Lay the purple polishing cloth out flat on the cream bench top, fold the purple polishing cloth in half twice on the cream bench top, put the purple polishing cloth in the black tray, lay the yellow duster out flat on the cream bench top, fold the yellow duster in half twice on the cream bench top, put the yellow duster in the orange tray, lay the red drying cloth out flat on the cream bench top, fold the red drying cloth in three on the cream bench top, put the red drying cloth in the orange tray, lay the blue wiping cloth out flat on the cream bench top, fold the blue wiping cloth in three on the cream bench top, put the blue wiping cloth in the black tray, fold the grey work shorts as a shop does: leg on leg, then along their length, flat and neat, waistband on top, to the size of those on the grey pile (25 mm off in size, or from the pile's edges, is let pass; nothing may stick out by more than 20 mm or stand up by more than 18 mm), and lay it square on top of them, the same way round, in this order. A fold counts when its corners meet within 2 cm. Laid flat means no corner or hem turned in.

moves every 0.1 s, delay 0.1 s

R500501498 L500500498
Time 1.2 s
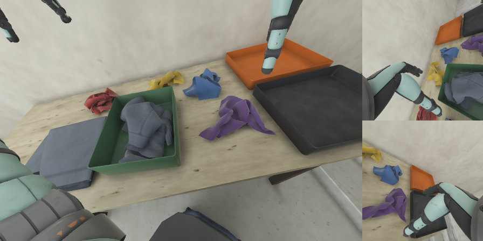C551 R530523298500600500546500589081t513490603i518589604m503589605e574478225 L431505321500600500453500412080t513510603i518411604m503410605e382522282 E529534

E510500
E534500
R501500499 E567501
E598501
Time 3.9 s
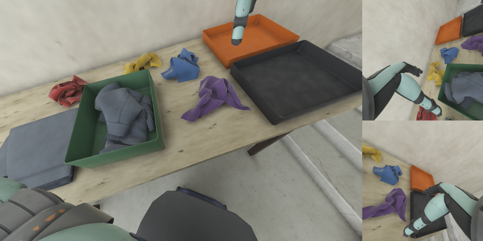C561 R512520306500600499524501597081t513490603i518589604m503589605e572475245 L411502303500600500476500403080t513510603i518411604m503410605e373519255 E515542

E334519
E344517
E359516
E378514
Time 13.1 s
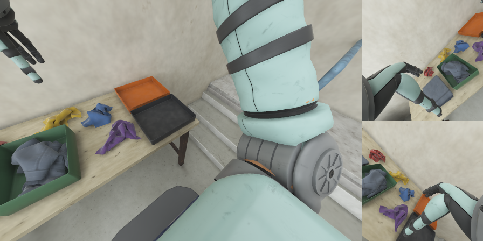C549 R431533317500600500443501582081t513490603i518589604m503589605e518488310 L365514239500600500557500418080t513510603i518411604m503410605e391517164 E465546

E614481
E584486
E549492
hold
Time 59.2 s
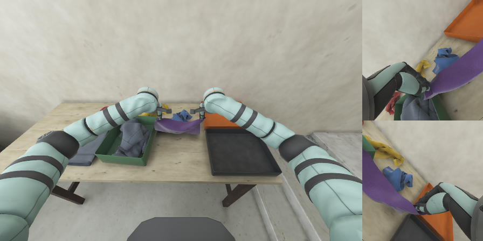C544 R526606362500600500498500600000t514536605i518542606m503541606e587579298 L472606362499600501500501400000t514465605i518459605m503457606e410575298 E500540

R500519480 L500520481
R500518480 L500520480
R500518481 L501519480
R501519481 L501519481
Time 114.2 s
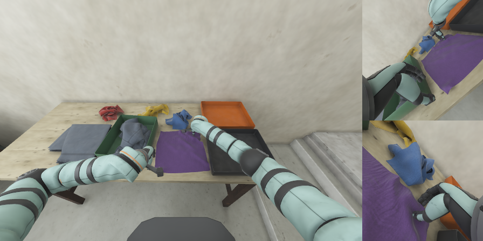C544 R519653379500600500499500600020t513523605i518555606m503555606e561594296 L469618310499600499500499400042t513488604i518433605m504433605e397593278 E500540

Rt500503499i500497499m500499499
Rt501504498i500495498m500498499
R501502499t501508498i500494498m500497499
hold
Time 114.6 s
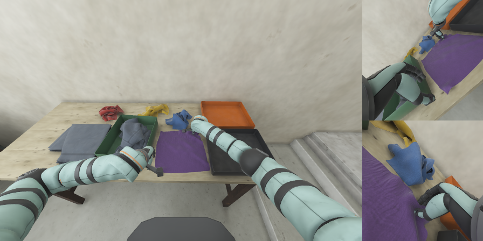C544 R520653380500600500499500600009t513528604i518549605m503550605e560594296 L469618310499600499500499400042t513488604i518433605m504433605e397593278 E500540

hold
R500502499
hold
Ri500498500
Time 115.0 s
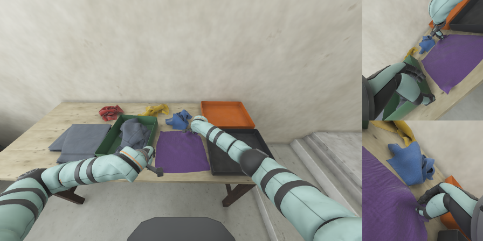C544 R520653379500600500499500600000t513534603i518546604m503547604e560594296 L469618310499600499500499400042t513488604i518433605m504433605e397593278 E500540

hold
Rt500502499i500497499m500499500
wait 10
R501501499 L500501501500501500500
R501499499 L501500504
R501496500 L501500507501502500500
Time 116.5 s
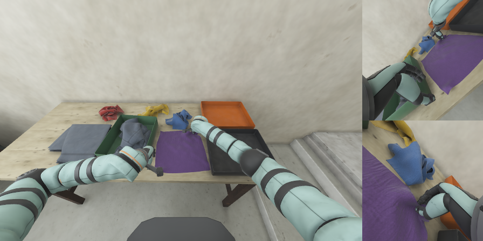C544 R520653379500600500499500600000t513533602i518545604m503546604e561594296 L469618310499600499499499400042t513488604i518433605m504433605e396593278 E500540

R500494500 L500499508501503500500
R500493500 L500499509501503500500
R500493499 L500499509500503499500
R500493499 L500500510500504499500
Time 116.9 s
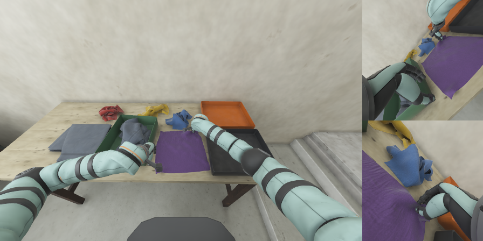C544 R520650380500600500499500600000t513533602i518545604m503546604e561593296 L469618314500600500495500400042t513488604i518433605m504433605e396592278 E500540

R500493499 L500501511501504500500
R499493498 L499502514501505500500
R499493497 L499502517500506500500
R499493496 L499501519500507500500
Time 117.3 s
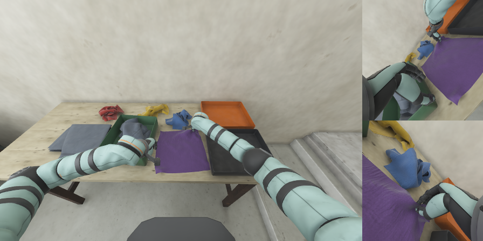C544 R519647379500600500499500600000t513533602i518545604m503546604e563593296 L468618321500600500488500401042t513488604i518433605m504433605e395590278 E500540

R499493496 L500501519501507500500
R500493496 L500502518501507500500
R500494495 L500502518500506500500
R499494495 L499502519500506500500
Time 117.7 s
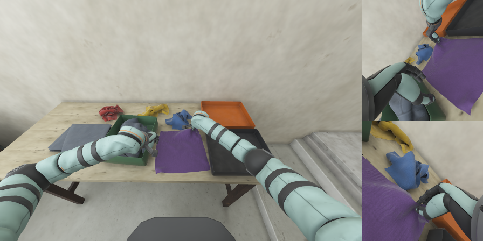C544 R519644378500600500499500600000t513533602i518545604m503546604e565594295 L468618329499600500477500403042t513488604i518433605m504433605e394588279 E500540

R499493495 L499502520501507499500
R500493496 L499502520501507499500
R500493496 L498502519500507500500
R499493496 L499502519500507500500
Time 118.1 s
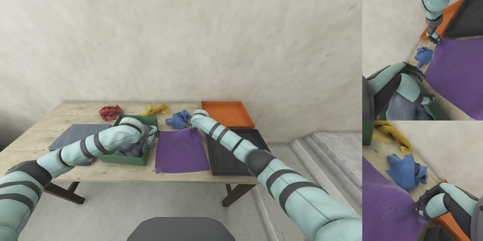C544 R519640376500600500499500600000t513533602i518545604m503546604e566594295 L468619339500600500467500406042t513488604i518433605m504433605e395587281 E500540

R500493496 L499501518501506500500
R500494497 L499501515501505500500
R499496497 L500501510501504500500
R499498498 L500501505
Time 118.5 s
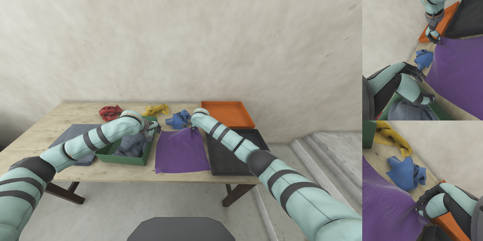C544 R518637375500600500499500600000t513533602i518545604m503546604e567594295 L467620346500600500459500409042t513488604i518433605m504433605e396585283 E500540

L500501501500500500500
hold
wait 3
L500500498
hold
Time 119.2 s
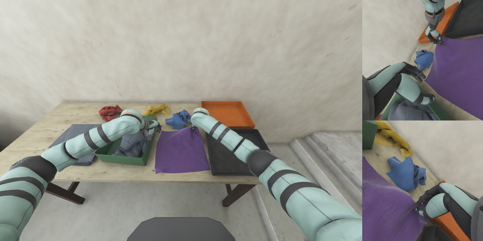C544 R518637375500600500499500600000t513533602i518545604m503546604e567594295 L467620347500600500458500409042t513488604i518433605m504433605e396585284 E500540

L501500499
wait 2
L500500499
R501500498500498501500
R501500496500495501500 L501501499500501500500
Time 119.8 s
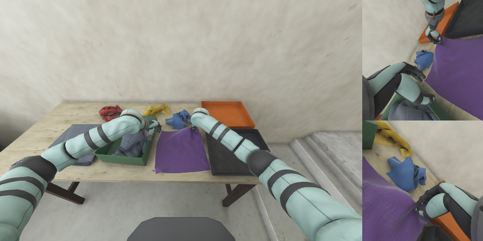C544 R518637375500600500499500600000t513533602i518545604m503546604e567594295 L467619347500600500458500409042t513488604i518433605m504433605e396585284 E500540

R502500493500492500500 L502503499
R502500491500488500500 L502503498500502500500
R501500490500486500500 L503503497500502500500
R501499490500486500500 L503503497500502500500
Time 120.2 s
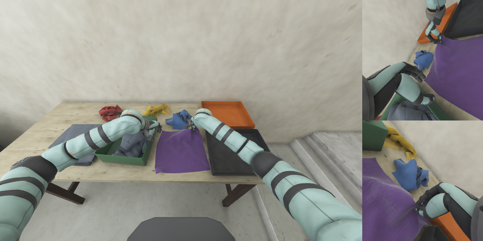C544 R519637372500600500487500599000t513533602i518545604m503546604e572595293 L468620347500600500456500410042t513488604i518433605m504433605e396585284 E500540

R502499490500486500500 L502503498500502500500
R502499490500486500500 L502503498500502500500
R502500490499485500500 L503503498500502500500
R501500490499485501500e513495500 L503503498500502500500
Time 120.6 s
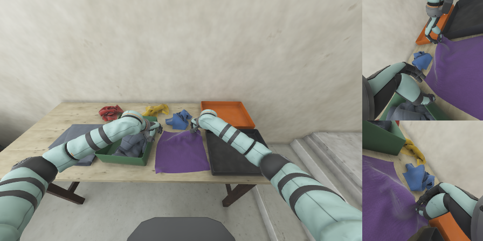C544 R519636368500600500466500594000t513533602i518545604m503546604e578595292 L469621346500600500454500411042t513488604i518433605m504433605e397586284 E500540

R501499490500486501500 L503502498500502500500
R501499490500486500500 L503502498500502500500
R500499490500486500500 L502502498500502500500
R501500490500486500500 L501503498500502500500
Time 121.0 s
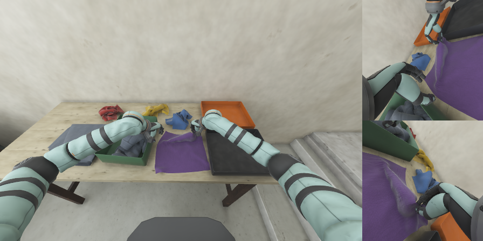C544 R519636364500600500445500584000t513533602i518545604m503546604e583593291 L470622346500600500451500413042t513488604i518433605m504433605e397586284 E500540

R501500490499486500500 L501503498501502500500
R501499491499486501500 L502503498501502500500
R501499491500485501500 L502503498500502500500
R502499490500485500500 L502503498500502500500
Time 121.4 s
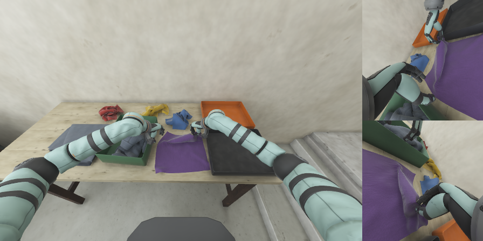C544 R520635360500600500429500570000t513533602i518545604m503546604e586592291 L470623345500600501448500414042t513488604i518433605m504433605e397587283 E500540

R502499490500486500500 L503503498500502500500
R501499490500486500500 L503503498500502500500
R501500490500486500500 L502503498500502500500
R501500491500486500500 L502503498500502500500
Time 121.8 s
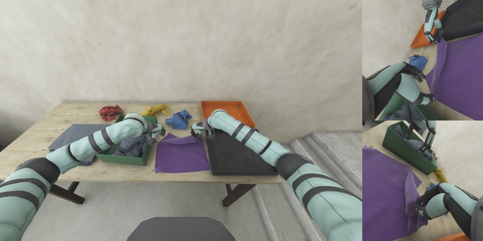C544 R520634356500600500415500552000t513533602i518545604m503546604e588591290 L472624345500600500446500416042t513488604i518433605m504433605e398587283 E500540

R501500491499487500500 L502502498500502500500
R501500493499490500500 L501502498
R501500495500494500500 L501502498500501500500
hold
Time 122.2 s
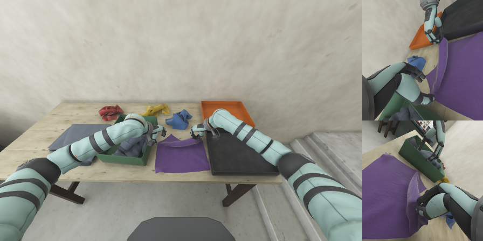C544 R521634353500600500406500535000t513533602i518545604m503546604e589591290 L472625344500600500443500418042t513488604i518433605m504433605e398588283 E500540

L500500499
hold
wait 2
L501500504500503500500
L502499510500506500500
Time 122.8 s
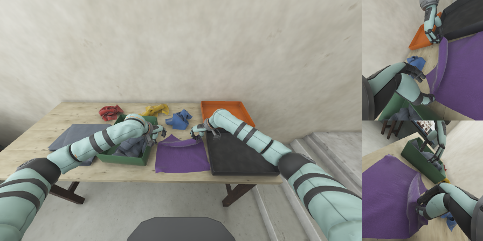C544 R521634352500600500406500533000t513533602i518545604m503546604e589591290 L472625344500600500443500418042t513488604i518433605m504433605e398588283 E500540

L503499516500510500500
L504499521500512499500
L504498524501513499500
L503498523501514500500
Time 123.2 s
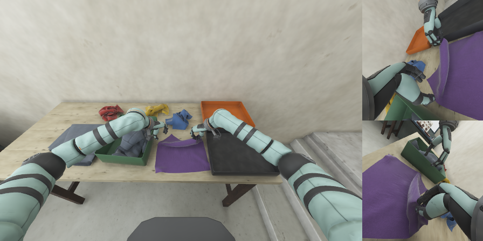C544 R521634352500600500406500533000t513533602i518545604m503546604e589591290 L473625351500600500432500427042t513488604i518433605m504433605e401585287 E500540

L503498522501513500500
L504498523501513500500
L504498523500513500500
L504498522500513500500
